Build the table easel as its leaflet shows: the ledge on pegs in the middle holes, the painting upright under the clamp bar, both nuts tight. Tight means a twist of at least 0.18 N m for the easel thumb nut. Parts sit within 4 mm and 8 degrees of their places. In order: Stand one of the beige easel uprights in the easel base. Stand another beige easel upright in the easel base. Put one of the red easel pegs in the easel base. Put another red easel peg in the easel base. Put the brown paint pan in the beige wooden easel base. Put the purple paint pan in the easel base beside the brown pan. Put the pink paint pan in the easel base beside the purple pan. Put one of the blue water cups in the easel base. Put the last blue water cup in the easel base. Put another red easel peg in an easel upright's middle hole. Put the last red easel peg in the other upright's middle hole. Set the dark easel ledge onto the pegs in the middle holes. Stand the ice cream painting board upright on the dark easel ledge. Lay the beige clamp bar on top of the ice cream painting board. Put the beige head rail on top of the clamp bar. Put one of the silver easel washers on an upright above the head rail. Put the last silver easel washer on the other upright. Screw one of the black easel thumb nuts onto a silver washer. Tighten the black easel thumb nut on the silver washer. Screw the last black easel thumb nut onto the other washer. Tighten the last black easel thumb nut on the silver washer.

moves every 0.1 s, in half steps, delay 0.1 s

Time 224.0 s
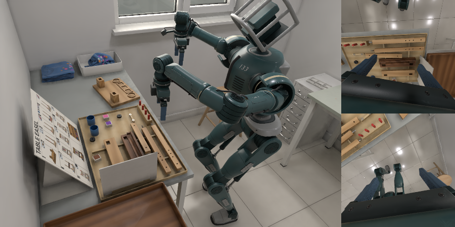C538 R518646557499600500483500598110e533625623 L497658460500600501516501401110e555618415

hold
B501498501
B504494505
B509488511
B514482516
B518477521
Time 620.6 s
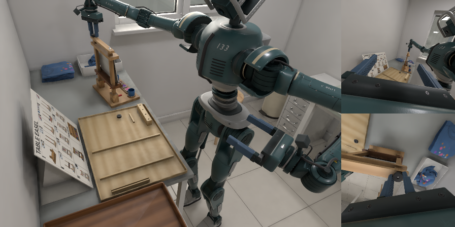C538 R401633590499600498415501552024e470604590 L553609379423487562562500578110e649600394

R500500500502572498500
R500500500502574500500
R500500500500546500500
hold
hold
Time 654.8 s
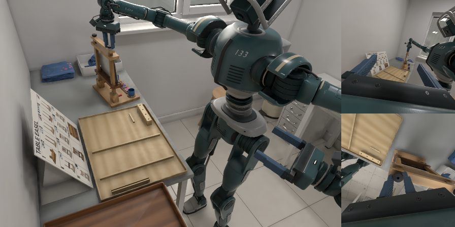C538 R430632553499600499408500538030e492602586 L567609367423487562562500578110e664601382

hold
hold
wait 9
R500500500500486500500
R500500500500462500500
R500500500500444500500
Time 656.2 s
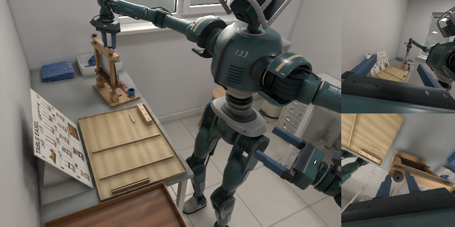C538 R430632553499600499405500531038e492602586 L567609367423487562562500578110e664601382

R500500500500436500500
R500500500500436500500
R500500500500436500500
R500500500500436500500
R500500500500436500500
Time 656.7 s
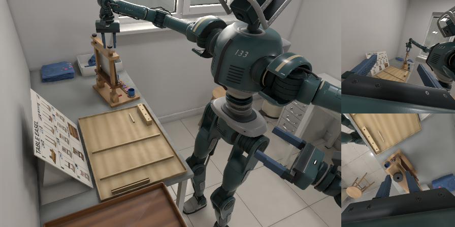C538 R430632553500600499405500469038e492602585 L567609367423487562562500578110e664601382

R500500500500436500500
R500500500500436500500
R500500500500436500500
R500500500500438500500
R500500500500438500500
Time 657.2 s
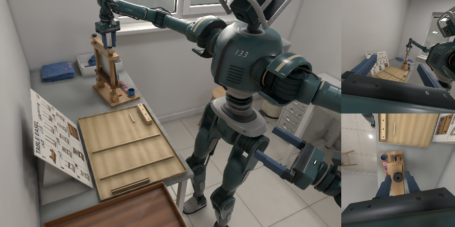C538 R430632554501600499438500422038e492602585 L567609367423487562562500578110e664601382

R500500500500436500500
R500500500500436500500
R500500500500436500500
R500500500500436500500
R500500500500436500500
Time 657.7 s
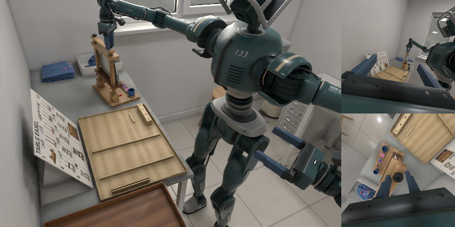C538 R429632554501600500491500400038e492602585 L567609367423487562562500578110e664601382

R500500500500436500500
R500500500500436500500
R500500500500436500500
R500500500500438500500
R500500500500438500500
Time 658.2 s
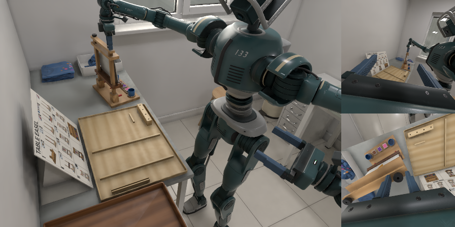C538 R428632554501600501547500412038e492602585 L567609367423487562562500578110e664601382

R498500500500436500500
R500500500500436500500
R500500500500436500500
R500500500500436500500
R500500500500450500500
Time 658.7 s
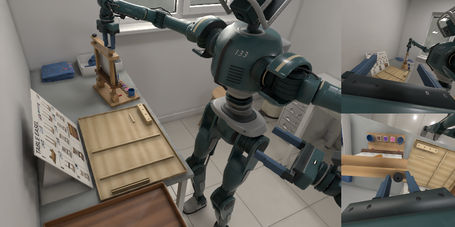C538 R428632554501600501588500452038e492602585 L567609367423487562562500578110e664601382

R500500500500476500500
R500500502
hold
hold
hold
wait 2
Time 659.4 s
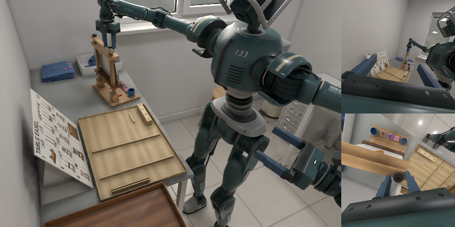C538 R428632554500600501592500462038e492602585 L567609367423487562562500578110e664601382

R500500498500500500496
hold
R500500500500500500496
hold
R500500500498500500496
R500500500
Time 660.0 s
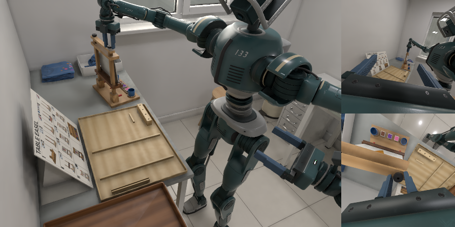C538 R428632554500600501592500462027e492602585 L567609367423487562562500578110e664601382

R500500500500500500496
hold
R500500500500500500496
hold
hold
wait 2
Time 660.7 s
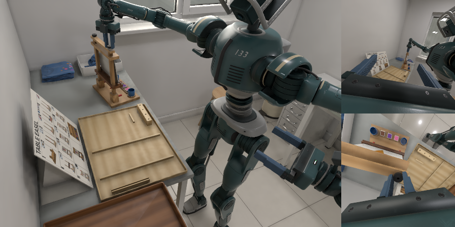C538 R428632554500600501592500462024e492602585 L567609367423487562562500578110e664601382

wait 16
R500500500500518500500
R500500500500548500500
R500500500500572500500
R500500500500582500500
R500500500500582500500
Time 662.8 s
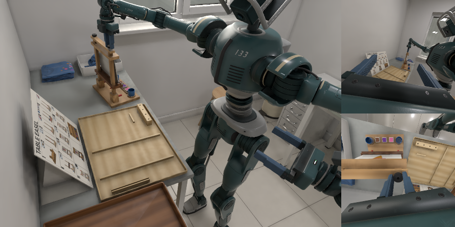C538 R428632554501600500566500425024e492602585 L567609367423487562562500578110e664601382

R500500500500582500500
R500500500500582500500
R500500500500582500500
R500500500500584500500
R500500500500584500500
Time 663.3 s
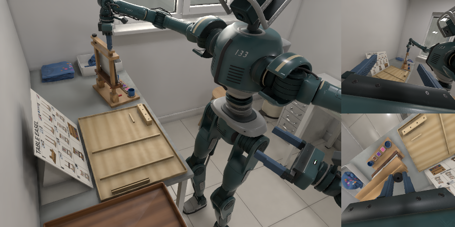C538 R429632554501600499498499400024e492603585 L567609367423487562562500578110e664601382

R500500500500582500500
R500500500502582500500
R500500500502582500500
R500500500500582500500
R500500500500582500500
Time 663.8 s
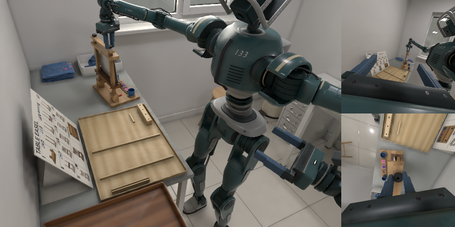C538 R430632554500600499431500428024e492603585 L567609367423487562562500578110e664601382

R500500500500582500500
R500500500500582500500
R500500500500582500500
R500500500500584500500
R500500500500582500500
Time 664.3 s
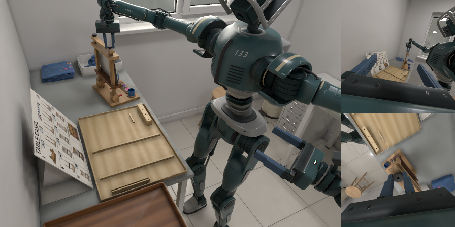C538 R430632553500600499401500487024e492603585 L567609367423487562562500578110e664601382

R500500500500582500500
R500500500500564500500
R500500500500532500500
R500500500500510500500
hold
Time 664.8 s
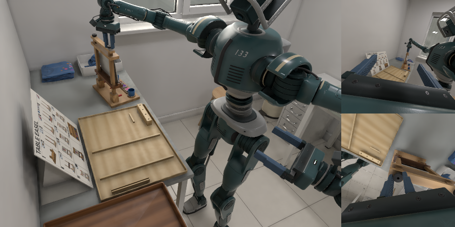C538 R430632552499600499407500538024e491604585 L567609367423487562562500578110e664601382

hold
R500500500500500500514
hold
hold
hold
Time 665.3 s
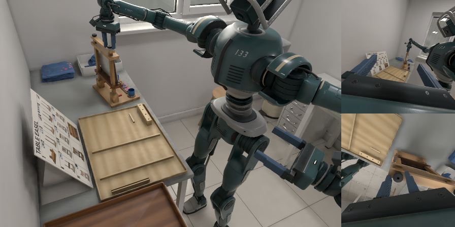C538 R430632552499600499408500539038e491604585 L567609367423487562562500578110e664601382

hold
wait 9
R500500500500486500500
R500500500500460500500
R500500500500442500500
R500500500500438500500
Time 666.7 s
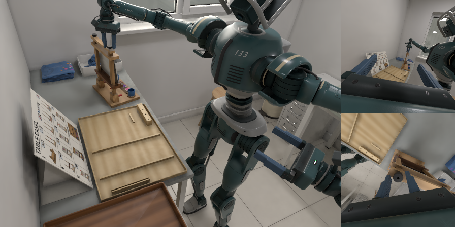C538 R430632553500600499401500515038e491604585 L567609367423487562562500578110e664601382

R500500500500436500500
R500500500500436500500
R500500500500436500500
R500500500500436500500
R500500502500436500500
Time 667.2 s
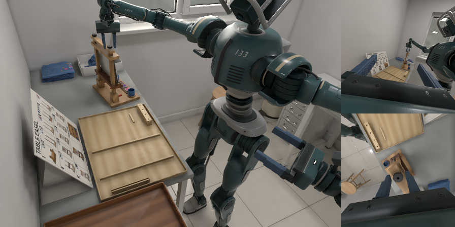C538 R430632553500600499407500464038e491604585 L567609367423487562562500578110e664601382

R500500500500436500500
R500500500500438500500
R500500500500438500500
R500500500500436500500
R500500500500436500500
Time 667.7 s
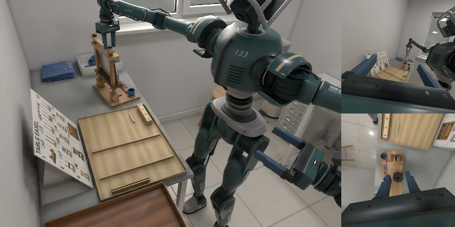C538 R430632554501600499442500419038e491604585 L567609367423487562562500578110e664601382

R500500500500436500500
R500500500500436500500
R500500498500436500500
R500500498500436500500
R500500500500436500500
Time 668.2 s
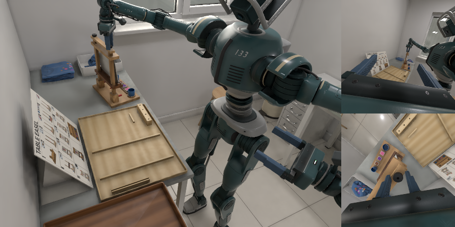C538 R429632554501600500502500400038e491604585 L567609367423487562562500578110e664601382

R500500502500436500500
R500500502500436500500
R500500500500436500500
R500500500500438500500
R500500500500438500500
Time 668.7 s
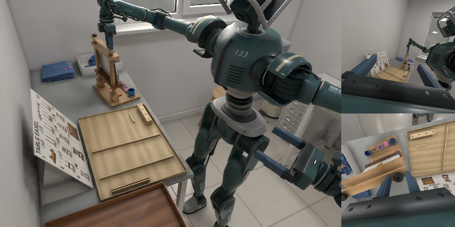C538 R428632554501600501552500415038e491604585 L567609367423487562562500578110e664601382

R500500500500436500500
R500500500500436500500
R500500500500436500500
R500500500500450500500
R500500500500474500500
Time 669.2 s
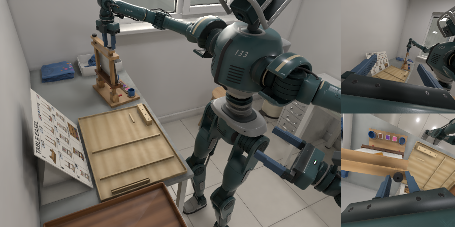C538 R428632554501600501590500456038e491604585 L567609367423487562562500578110e664601382

hold
hold
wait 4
R500500500500500500496
hold
R500500500500500500496
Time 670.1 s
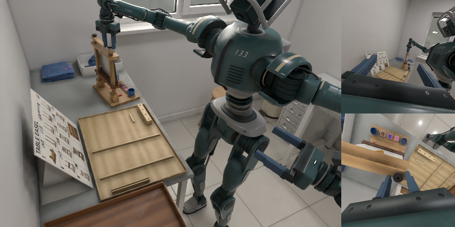C538 R428632554500600501592500462034e491604585 L567609367423487562562500578110e664601382

hold
R500500500500500500496
hold
R500500500500500500496
hold
R500500500500500500496
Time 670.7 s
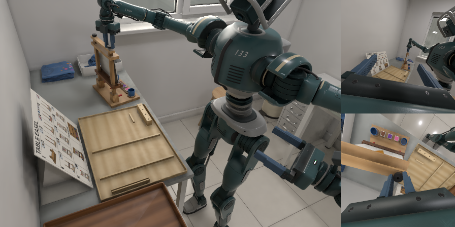C538 R428632554500600501592500462024e491604585 L567609367423487562562500578110e664601382

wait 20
R500500500500518500500
R500500500500550500500
R500500500500574500500
R500500500500582500500
R500500500500582500500
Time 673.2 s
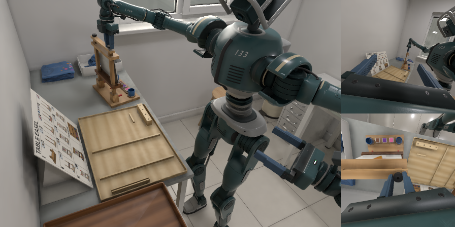C538 R428632554501600501572500430024e491604585 L567609367423487562562500578110e664601382

R500500500500582500500
R500500500500582500500
R500500500500582500500
R500500500500582500500
R500500500500582500500
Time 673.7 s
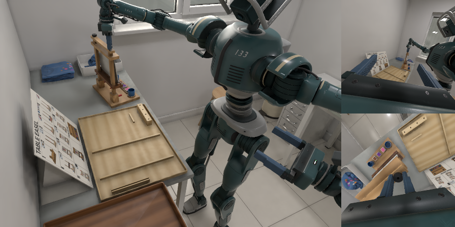C538 R429632554502600500505500400024e491604585 L567609367423487562562500578110e664601382

R500500500500582500500
R500500500500584500500
R500500500502584500500
R500500500502582500500
R500500500500582500500
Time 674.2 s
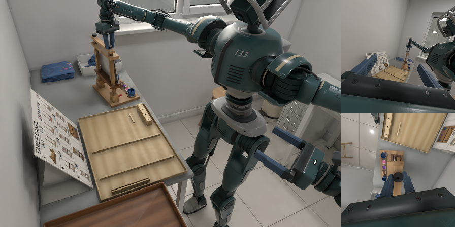C538 R430632554501600499430500428024e491605584 L567609367423487562562500578110e664601382

R500500500500582500500
R500500500500582500500
R500500500500582500500
R500500500500582500500
R500500500502582500500
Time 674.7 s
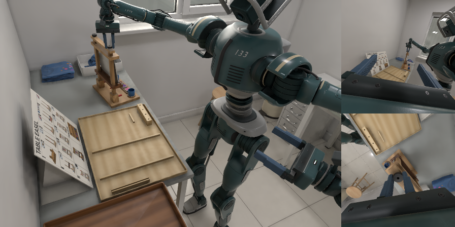C538 R430632553500600498400500495024e491605585 L567609367423487562562500578110e664601382

R500500500502582500500
R500500500500564500500
R500500500500534500500
hold
hold
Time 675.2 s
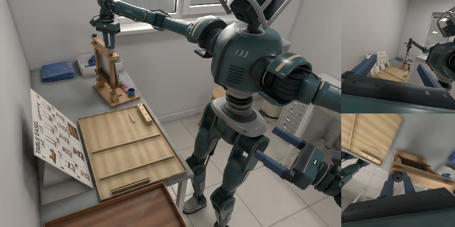C538 R430632552500600499408500539024e491605584 L567609367423487562562500578110e664601382

R500500500500500500514
hold
hold
hold
hold
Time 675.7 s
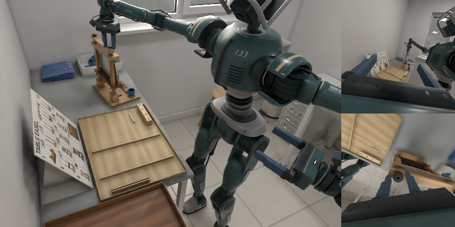C538 R430632552500600499408500539038e491605584 L567609367423487562562500578110e664601382

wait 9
R500500500500486500500
R500500500500462500500
R500500500500444500500
R500500500500436500500
R500500500500436500500
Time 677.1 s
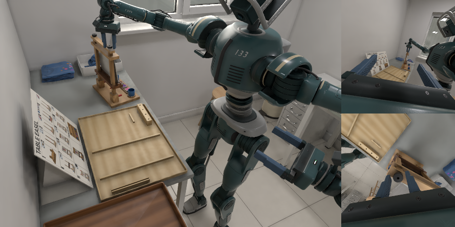C538 R430632553500600499400500504038e491605584 L567609367423487562562500578110e664601382

R500500500500436500500
R500500500500436500500
R500500500500436500500
R500500500500436500500
R500500500500436500500
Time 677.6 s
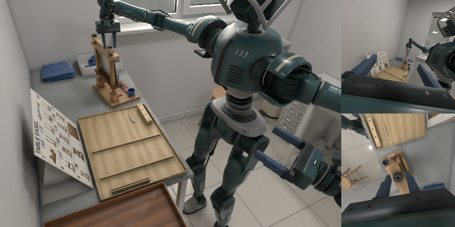C538 R430632554501600499414500449038e491605584 L567609367423487562562500578110e664601382

R500500500500436500500
R500500500500436500500
R500500502500438500500
R500500502500438500500
R498500500500436500500
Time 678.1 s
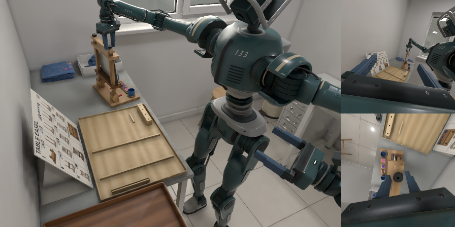C538 R429632554501600500456500410038e491605584 L567609367423487562562500578110e664601382

R500500500500436500500
R500500500500436500500
R500500500500436500500
R500500500500436500500
R500500500500438500500
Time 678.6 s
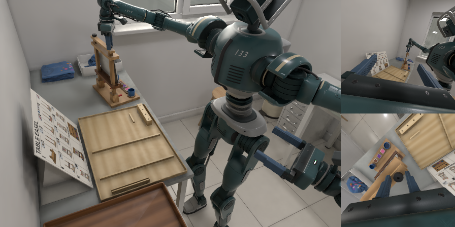C538 R429632554501600500508500400038e491605584 L567609367423487562562500578110e664601382

R502500500500436500500
R500500500500436500500
R500500500500436500500
R500500500500436500500
R500500500500436500500
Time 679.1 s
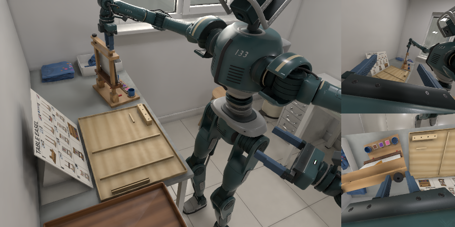C538 R428632554501600501566500425038e491605585 L567609367423487562562500578110e664601382

R498500500500438500500
R498500500500438500500
R500500498500450500500
R500500498500474500500
hold
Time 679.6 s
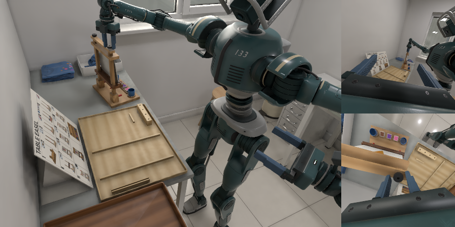C538 R428632554500600501592500461038e491605585 L567609367423487562562500578110e664601382

R500500500
hold
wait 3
R500500500500500500496
hold
R502500500500500500496
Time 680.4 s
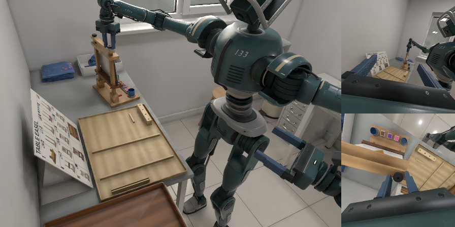C538 R427632554500600501592500461034e491605585 L567609367423487562562500578110e664601382

hold
R500500500500500500496
hold
R500500500500500500496
hold
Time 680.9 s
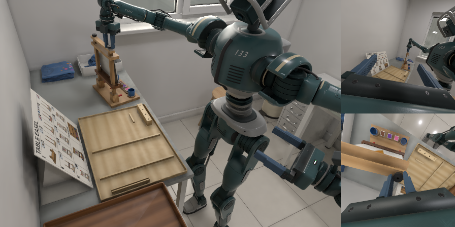C538 R428632554500600501592500461025e491605585 L567609367423487562562500578110e664601382

R500500500500500500496
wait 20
R500500500500518500500
R500500500500550500500
R500500500500574500500
R500500500500582500500
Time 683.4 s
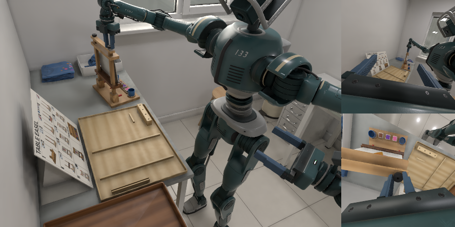C538 R428632554501600501581500441024e491605585 L567609367423487562562500578110e664601382

R500500500500582500500
R498500500500582500500
R498500500500582500500
R500500500500582500500
R500500500500582500500
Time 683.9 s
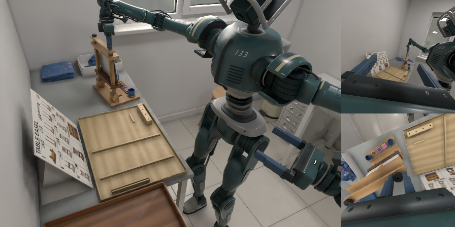C538 R428632554501600500519500402024e491605584 L567609367423487562562500578110e664601382

R500500502500582500500
R500500502500582500500
R500500502500582500500
R500500500502582500500
R500500500502582500500
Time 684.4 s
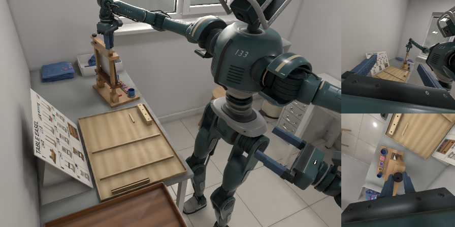C538 R429632554501600499454500411024e491606584 L567609367423487562562500578110e664601382

R500500500500582500500
R500500502500584500500
R500500502500584500500
R500500500500582500500
R500500500500582500500
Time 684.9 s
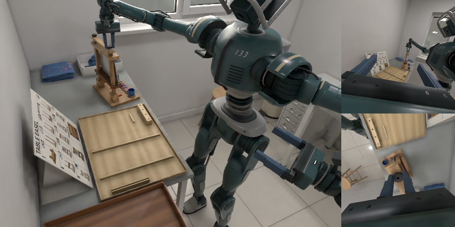C538 R430632554500600499406500466024e491606584 L567609367423487562562500578110e664601382

R500500500500582500500
R500500502500582500500
R500500502502564500500
R500500502502534500500
R500500500
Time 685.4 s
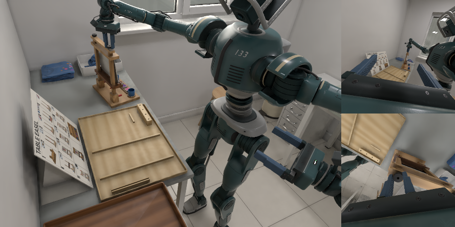C538 R430632553500600499407500537024e491606584 L567609367423487562562500578110e664601382

hold
hold
R500500500500500500514
hold
hold
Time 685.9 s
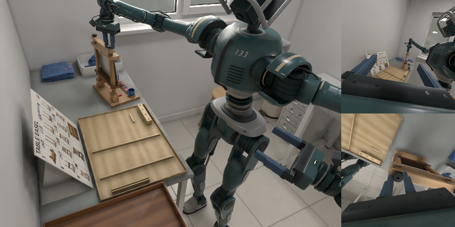C538 R430632553500600499408500539035e491606584 L567609367423487562562500578110e664601382

hold
hold
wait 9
R500500500500486500500
R500500500500462500500
R500500500500444500500
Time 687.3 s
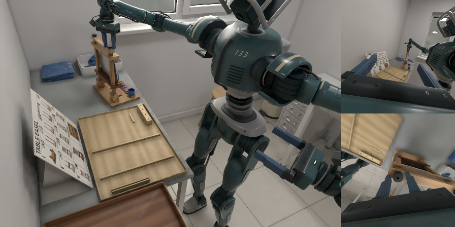C538 R430632553500600499405500532038e491606584 L567609367423487562562500578110e664601382

R500500500500436500500
R500500500500436500500
R500500500500436500500
R502500500500436500500
R502500500500436500500
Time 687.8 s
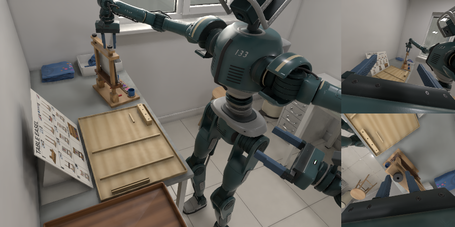C538 R430632554500600499403500476038e491606584 L567609367423487562562500578110e664601382

R500500500500436500500
R500500498500436500500
R500500498500438500500
R500500500500436500500
R500500500500436500500
